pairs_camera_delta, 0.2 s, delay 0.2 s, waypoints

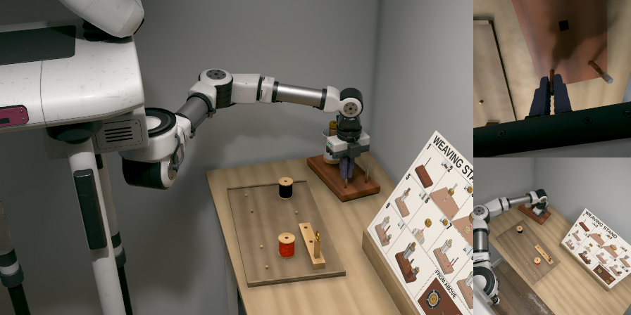R 312 45 1752, 4 86 51, 94 -21 27, 7. Base. Camera 1857, -4 -86 -51

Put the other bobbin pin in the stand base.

position x=+0 y=+5 z=+3 rotation rx=-0.1 ry=+0.0 rz=+0.1 grip=+19 | base forward=+0 left=+0 turn_left=+0.0
